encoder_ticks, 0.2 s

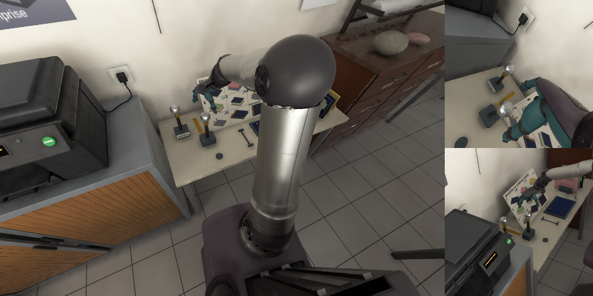R joints 5 22 4 95 33 37 -59, 587 71 274, 0 0 -100, 81 59 -1, 96, tips 15 -12 123, 24 106 124, 7 106 125, -10 40 66, -21 39 59. Torso joints 622. Camera 12 137 777, 55 -14 -82, -24 -97 0
2099,2300,2098,3129,2429,2470,1373,96,15,-12,123,24,106,124,7,106,125,-10,40,66,-21,39,59,622

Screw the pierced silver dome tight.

2129,2257,2094,3150,2434,2507,1353,96,15,-12,123,24,106,124,7,106,126,-10,41,66,-21,39,59,622
